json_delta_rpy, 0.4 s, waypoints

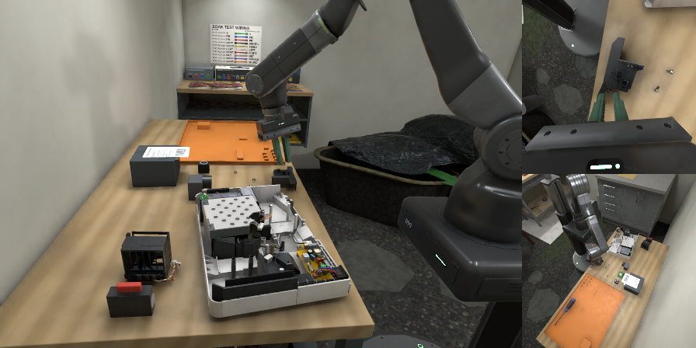R 440 -301 55, -23 7 -97, 92 35 -19, 15. Camera 566 523 379, -7 -91 -41, -100 6 5

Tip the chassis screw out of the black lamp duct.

{"arm": {"position": {"x": 2.5, "y": 17.1, "z": 4.5}, "rotation": {"roll": -13.8, "pitch": -6.0, "yaw": -3.1}, "grip": 0.49}}
